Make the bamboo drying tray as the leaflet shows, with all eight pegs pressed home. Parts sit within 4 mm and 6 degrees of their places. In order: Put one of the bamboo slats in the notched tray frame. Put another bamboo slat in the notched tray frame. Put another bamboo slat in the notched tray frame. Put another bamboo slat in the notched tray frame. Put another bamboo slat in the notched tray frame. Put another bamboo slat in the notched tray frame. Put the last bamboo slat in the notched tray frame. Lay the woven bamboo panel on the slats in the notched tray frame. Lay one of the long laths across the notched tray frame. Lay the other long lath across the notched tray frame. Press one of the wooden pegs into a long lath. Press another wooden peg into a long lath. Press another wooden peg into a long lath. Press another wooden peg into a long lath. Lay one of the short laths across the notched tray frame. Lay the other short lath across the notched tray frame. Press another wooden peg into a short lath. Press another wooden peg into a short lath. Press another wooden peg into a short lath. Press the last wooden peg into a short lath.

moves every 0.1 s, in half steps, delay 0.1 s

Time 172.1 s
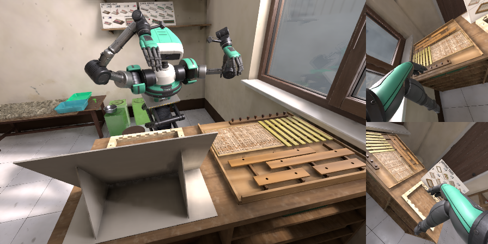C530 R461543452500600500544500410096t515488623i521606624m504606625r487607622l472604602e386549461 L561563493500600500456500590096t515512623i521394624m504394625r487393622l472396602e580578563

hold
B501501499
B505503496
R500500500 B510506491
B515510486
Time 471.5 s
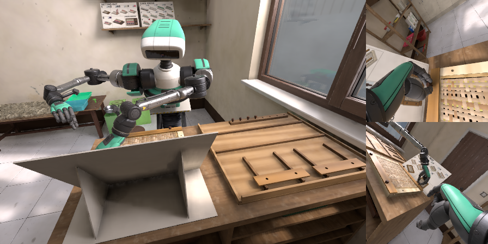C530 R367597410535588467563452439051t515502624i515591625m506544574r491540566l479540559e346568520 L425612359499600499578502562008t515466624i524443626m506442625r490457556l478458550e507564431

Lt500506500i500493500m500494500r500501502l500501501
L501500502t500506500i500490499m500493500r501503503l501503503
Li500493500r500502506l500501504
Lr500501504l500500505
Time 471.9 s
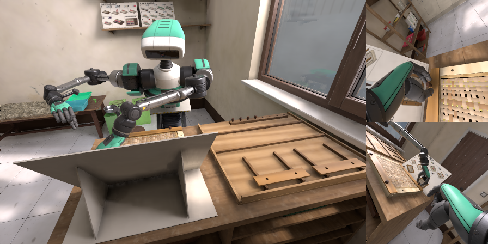C530 R367597410535588467563452439051t515502624i515591625m506544574r491540566l479540559e346568520 L425612359499600499578502562022t515472624i524435625m506435625r490460558l478460553e507564431

L500498500r500500503l501501505
L500492500r500500502l501501504
L500486500r500500502l501501503
L503474501502500499500r500500502
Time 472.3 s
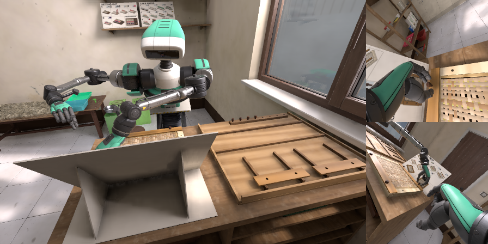C530 R367597410535588467563452439051t515502624i515591625m506544574r491540566l479540559e346568520 L425612359499600499578502562024t515473624i524433626m506434625r490460563l479461558e507564431

L510468503r500500502
L521476505501500497500r500500502
L528492506
L521514505
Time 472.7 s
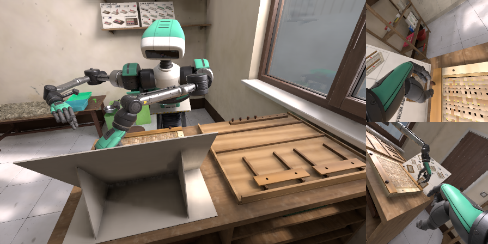C530 R367597410535588466563452439051t515502624i515591625m506544574r491540566l479540559e346568520 L428607360500600499578500562024t515473624i524433626m506434625r490460565l479461559e509561430

L510528503
L502528499
L502522499
L502524499
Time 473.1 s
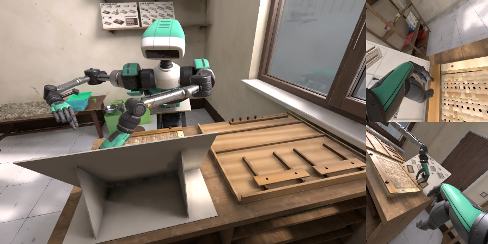C530 R367597410535588466563452439051t515502624i515591625m506544574r491540566l479540559e346568520 L429610360499600499578501562024t515473624i524435625m506434625r490460566l479461559e513562430

L502526499
hold
hold
Li500498501
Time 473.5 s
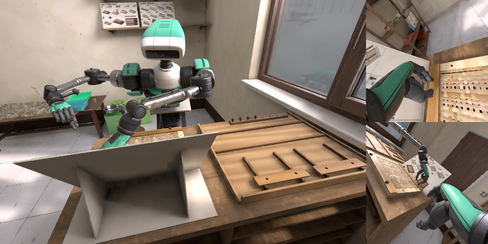C530 R368597410535588466563452439051t515502624i515591625m506544574r491540566l479540559e346568520 L429611360499600499578501562024t515473624i524435625m506434625r490460566l479461559e513563429

hold
Li500497501
L503512501
L503502501
L502490499
L500478500
L500468500i500501500
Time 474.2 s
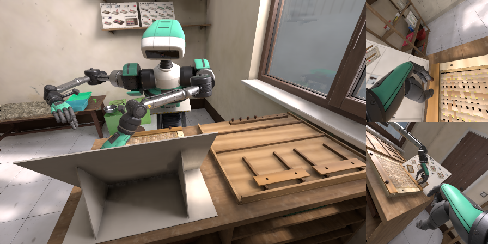C530 R367597410535588467563452439051t515502624i515591625m506544574r491540566l479540559e346568520 L430611360500600500578500562025t515473624i524432626m506434625r490460566l479461559e513563429

L501468502
L500476500
L500488500
hold
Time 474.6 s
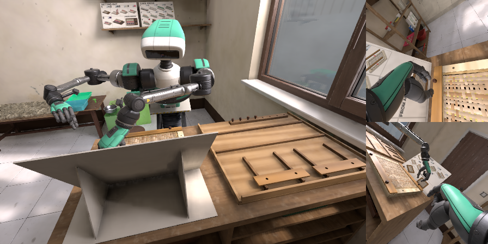C530 R367597410535588466563452439051t515502624i515591625m506544574r491540566l479540559e346568520 L430605360500600500578500562024t515473624i524433626m506434625r490460566l479461559e513561430

hold
hold
B499505500
B498518500
B496531500
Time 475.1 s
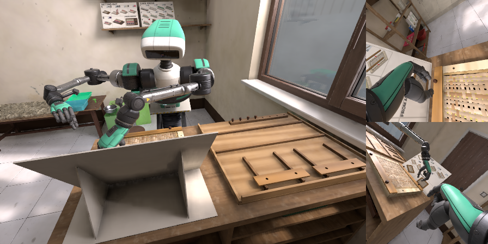C530 R368597410535588467563452439051t515502624i515591625m506544574r491540566l479540559e347568521 L430605360501600500578500562024t515473624i524433626m506434625r490460566l479461559e513560430

B496534500
B497526501
hold
hold
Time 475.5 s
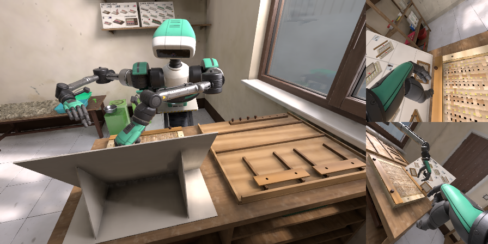C530 R382596413534588466564452439051t515502624i515591625m506544574r491540566l479540559e359568523 L444604363500600499578501563024t515473624i524433626m506434625r490460566l479461559e525560433

hold
hold
hold
hold
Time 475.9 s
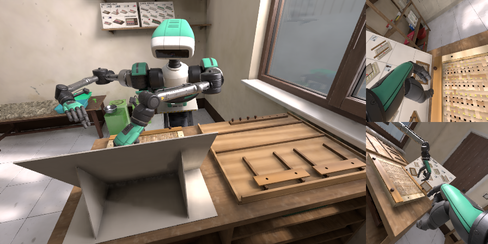C530 R380597412535588467563452439051t515502624i515591625m506544574r491540566l479540559e359568523 L442605363501600500578500562024t515473624i524433626m506434625r490460566l479461559e526560433

hold
hold
hold
hold
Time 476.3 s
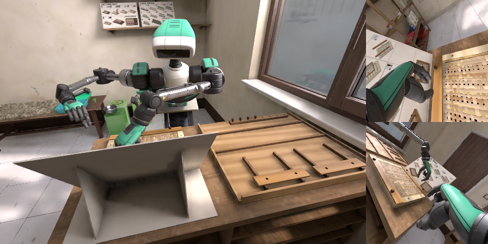C530 R381597412535588467563452439051t515502624i515591625m506544574r491540566l479540559e359568523 L443605363500600500578500562024t515473624i524433626m506434625r490460566l479461559e526560433

L520498507500496500500t500501500i500499499m500498500
L542498514500492500500t500507500i500493499m500493500
L568498525500488500500t500509500i500491500m500491500
L587498535500484500500
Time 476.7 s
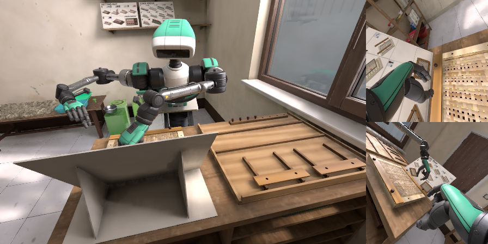C530 R381597412535588467563452439051t515502624i515591625m506544574r491540566l479540559e359568523 L447605364500600500576500565028t515475624i524432625m506431625r490460566l479461559e532559432

L600498541500482500500e615472515
L606498540502480499500e611472525
L606498540502480499500e605480532
L607498542502480499500e601484540
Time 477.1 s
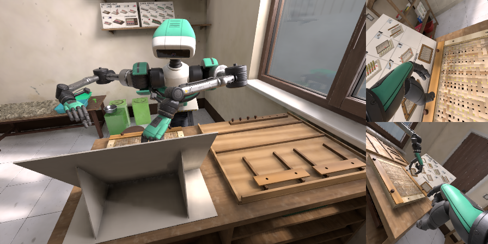C530 R381597412535588467563452439051t515502624i515591625m506544574r491540566l479540559e359568523 L467604372500600499567501574042t515482624i524425625m506424625r490460566l479461560e556554435

L608500541502480499500e595490545
L608498539502480499500e591492552
L608500539502480499500e585496557
L607500542502480499500e580500563
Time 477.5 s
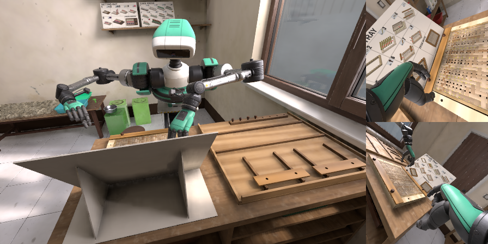C530 R381597412535588467563452439051t515502624i515591625m506544574r491540566l479540559e359568523 L489604380500600499556501583042t515482624i524425625m506424625r490460566l479461560e577552445

L607498542502480499500e576504569
L608500539502480499500
L608500535502480499500
L608500529504480499500
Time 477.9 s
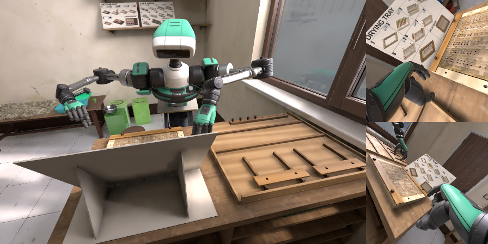C530 R381597412535588467563452439051t515502624i515591625m506544574r491540566l479540559e359568523 L511604389499600499543502590042t515482624i524425625m506424625r490460566l479461560e593553459

L609498511502482499500
L610500491502482499500e534514560
L610500474502484499500e522510545
L608498462501484497500e514510531
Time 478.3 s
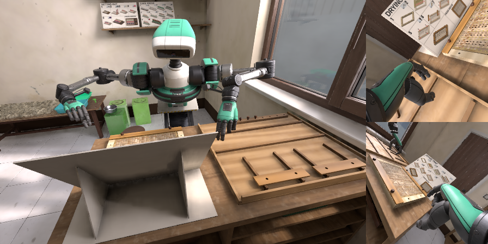C530 R381597412535588467563452439051t515502624i515591625m506544574r491540566l479540559e359568523 L534604392499600499530501595042t515482624i524425625m506424625r490460566l479461560e604558475

L606498459501484497500e511510523
L606500459499484498500e506508515
L606500459500484500500e504508511
L604500459500484500500e504504505
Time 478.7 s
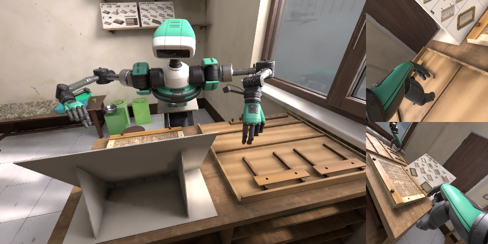C530 R381597412535588467563452439051t515502624i515591625m506544574r491540566l479540559e359568523 L557604384500600500519500598042t515482624i524425625m506424625r490460566l479461560e606560480

L605502461499484498500e500502500
L604502459499484498500
L606496459497486499500
L607500460499486498500
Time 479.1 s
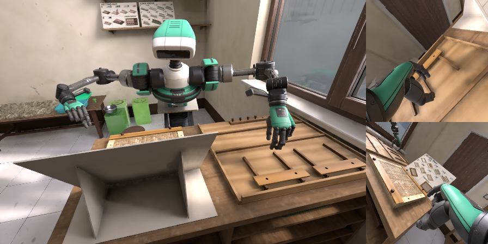C530 R381597412535588467563452439051t515502624i515591625m506544574r491540566l479540559e360568523 L579604375500600500508500600042t515482624i524425625m506424625r490460566l479461560e607561480

L604498459500484500500
L604500459500484500500
L604500459499484498500e481492462
L605498461499484498500
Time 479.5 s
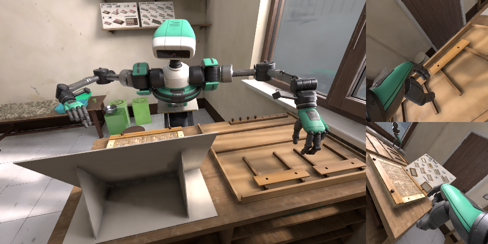C530 R381597412535588467563452439051t515502624i515591625m506544574r491540566l479540559e360568523 L602604367499600501497499600042t515482624i524425625m506424625r490460566l479461560e604561475

L601498461497484499500
L594506461499486498500
L578514468499488498500
L557522476499492498500
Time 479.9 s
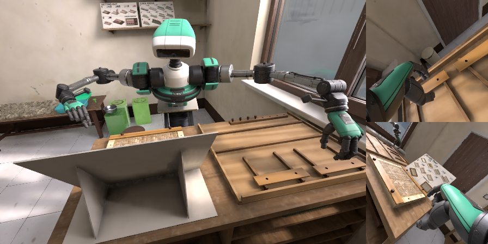C530 R381597412535588467563452439051t515502624i515591625m506544574r491540566l479540559e359568523 L623605359499600500486500599042t515482624i524425625m506424625r490460566l479461560e598561463

L532526488
L509526496499498498500
L502516499
hold
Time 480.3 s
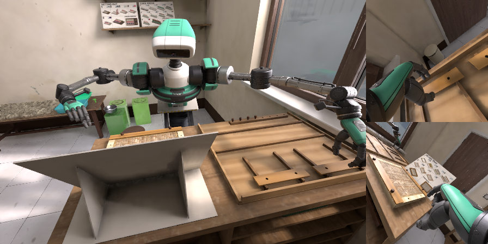C530 R381597412535588467563452439051t515502624i515591625m506544574r491540566l479540559e359568523 L631610356500600500482500598042t515482624i524425625m506424625r490460566l479461560e591564454

hold
L498500501
hold
hold
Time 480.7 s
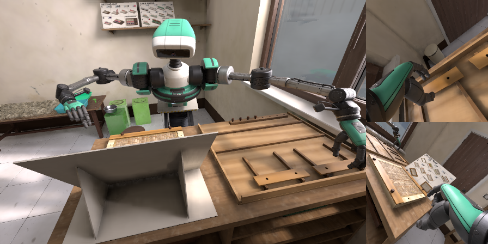C530 R381597412535588467563452439051t515502624i515591625m506544574r491540566l479540559e359568523 L631611355500600500482500598042t515482624i524425625m506424625r490460566l479461560e591565455

hold
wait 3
L497500499
hold
hold
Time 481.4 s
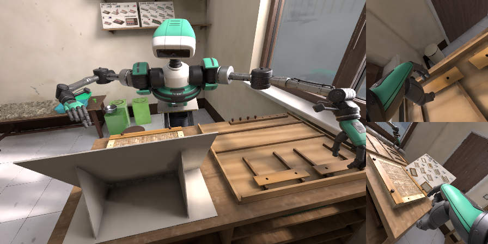C530 R381597412535588467563452439051t515502624i515591625m506544574r491540566l479540559e359568523 L631611355500600500482500598042t515482624i524425625m506424625r490460566l479461560e592565455

hold
L498518507t500503500i500497500m500497500
L496534512
L497530510
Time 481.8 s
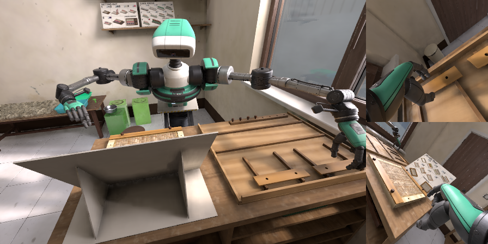C530 R381597412535588467563452439051t515502624i515591625m506544574r491540566l479540559e359568523 L630613356500600500482500598045t515483624i524423625m506423625r490460566l479461560e592565456

L500514504
L499504509m500500501
L497502514
L498502516
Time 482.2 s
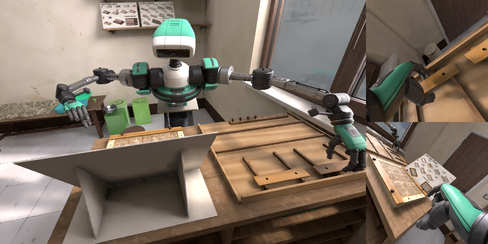C530 R381597412535588467563452439051t515502624i515591625m506544574r491540566l479540559e359568523 L630616358500600500482500598048t515485624i524422625m506421625r490460566l479461560e595566459

L497500514
L500502506
L500504496
L500506494
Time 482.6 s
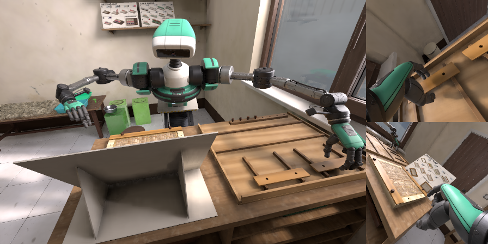C530 R381597412535588467563452439051t515502624i515591625m506544574r491540566l479540559e359568523 L630617360500600500482500598048t515485624i524422625m506422626r490460566l479461560e598566463

L499504496
L500502500
hold
hold
Lt500497500i500503500m500503500
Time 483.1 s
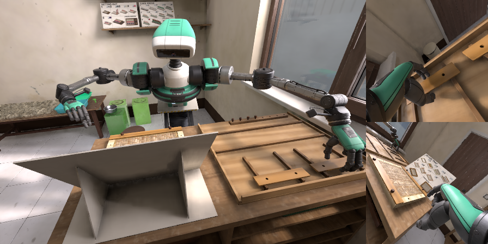C530 R381597412535588467563452439051t515502624i515591625m506544574r491540566l479540559e359568523 L629617359500600500482500598048t515485624i524422625m506422626r490460566l479461560e597567462

Lt500495500i500505500m500506500
Li500505500
Lt500496500i500505500m500506500
Lt500496500i500505500
hold
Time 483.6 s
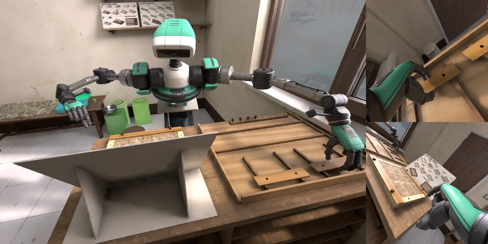C530 R381597412535588467563452439051t515502624i515591625m506544574r491540566l479540559e359568523 L629618359500600500482500598037t515480624i524427625m506428626r490460566l479461560e597567462

Lt501493499i500503499m500504498
Lt502477494i499510497m500511495r500499498l500500498
Lt504465488i498516495m499517493r500500497l501500497
Lt503468489i498515496m499515494r500500497
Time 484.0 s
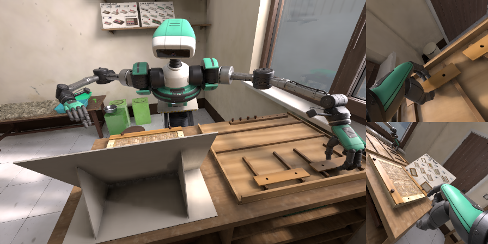C530 R381597412535588467563452439051t515502624i515591625m506544574r491540566l479540559e359568523 L629618359500600500482500598034t515478624i524430625m506430625r490460565l479461559e597567462

Lt503469490i498515496m499516495r500500497l501499497
L500496500t502471491m500515495r500500497
L500490500t502474493i499513497m500513496r500500497l500500498
L500472500t501478494i499511498m500511496r500500497l500500498e499482503
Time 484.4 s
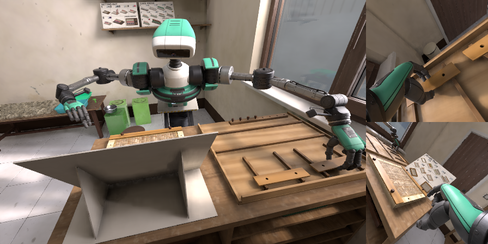C530 R381597412535588467563452439051t515502624i515591625m506544574r491540566l479540559e359568523 L629617359500600500482500598032t515477624i523430625m506431625r490460561l479460555e597567462

L494456502t501481495i499509498m500509497l500500498
L469446510498508501500t501484496i499508498m500508497r500499498l500499498
L443448518496518501500t500487497i499507499m500507498r500499498l500499498
L422466526496526501500
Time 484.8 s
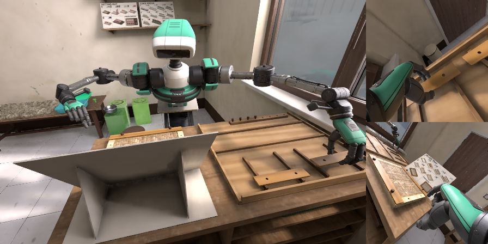C530 R381597412535588467563452439051t515502624i515591625m506544574r491540566l479540559e359568523 L627610360500600500484500599033t515478624i524430625m506430625r490460558l479460553e599563464

L408486529496530501500t501485497m500508498r499499499l500499499
L400498530497534503500t501484496i499508498
L398498531497534503500r500499499
L398500531497534503500t501484497r500498499e513498534
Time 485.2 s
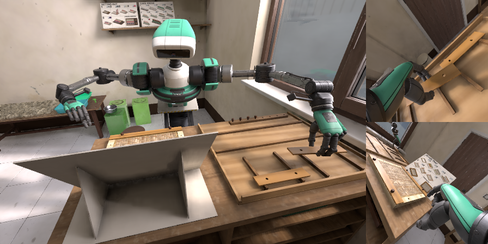C530 R381597412535588467563452439051t515502624i515591625m506544574r491540566l479540559e359568523 L609605365499600497505504600033t515478624i523430626m506430626r490459557l478459551e604563474

L398500531497534503500
L398500531497534503500t501482496m500509497
L398502531497534503500
L398502531497534503500t501483496
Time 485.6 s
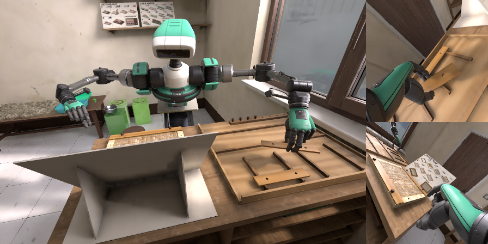C530 R381597412535588467563452439051t515502624i515591625m506544574r491540566l479540559e359568523 L587605372497600494528506596033t515478624i523430625m507430626r490457556l478459551e607563480

L398500531497534503500
L400500530497534503500
L400500530497532503500
L400502530497532503500t502484496i500507498m499508497e496494491
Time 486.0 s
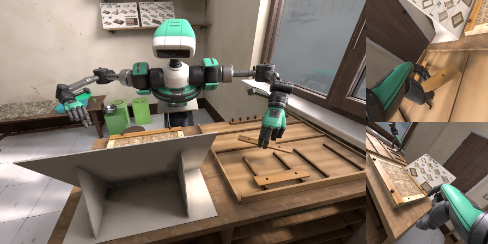C530 R381597412535588467563452439051t515502624i515591625m506544574r491540566l479540559e359568523 L566605378494600493551509586033t514478624i523430625m507430626r490457556l478459551e607564481

L401502532497534503500
L401500532495534504500
L401500532497532503500t501482496i499508498m500509497
L400500530497532503500t501479495i499509498m500510497
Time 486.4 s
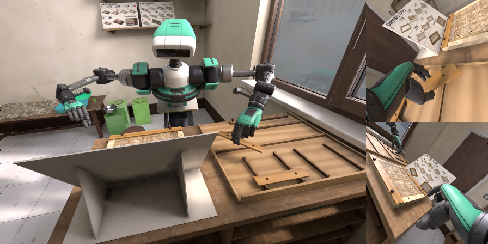C530 R381597412535588467563452439051t515502624i515591625m506544574r491540566l479540559e359568523 L545606384491599492569513571033t515478624i524430625m506430625r490457556l478459551e606564479

L400498530497532503500i499510498e484494465
L400498530497534503500t502479495e480490460
L400500530494534502500
L400500530494532502500t502480495i499509498
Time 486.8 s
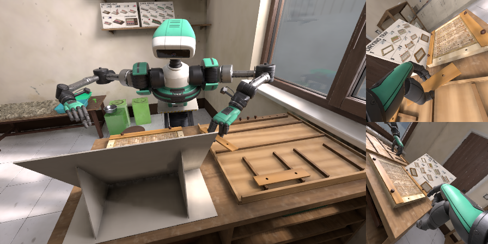C530 R381597412535588467563452439051t515502624i515591625m506544574r491540566l479540559e359568523 L524606391487599492584515552033t515478624i524430625m507430626r490457556l478459551e603563471

L402500530497532503500t502481496
L404500529497532503500
L408506527496530501500t502483496i499508498m499509497e464496452
L423512524496524501500
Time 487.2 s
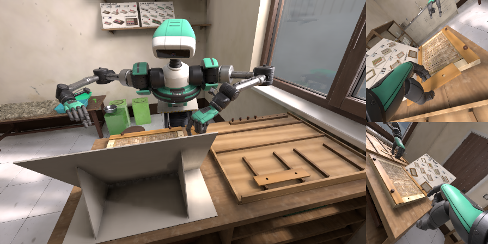C530 R381597412535588467563452439051t515502624i515591625m506544574r491540566l479540559e359568523 L503606397484598493594518530033t515478624i524430625m507430625r490457556l478459551e597563461

L445522517497518503500t502484496i499507498m499508497
L472526511499510503500
L491524504
L500514500t501481495i499509498m500509497
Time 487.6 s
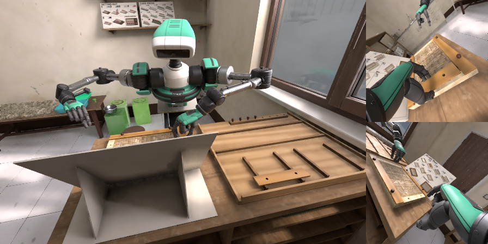C530 R381597412535588467563452439051t515502624i515591625m506544574r491540566l479540559e359568523 L490610401482598493597519517033t516478624i524430625m506430625r490457556l478459551e591564454

L500506500t501479495i499510498m500510497
hold
hold
hold
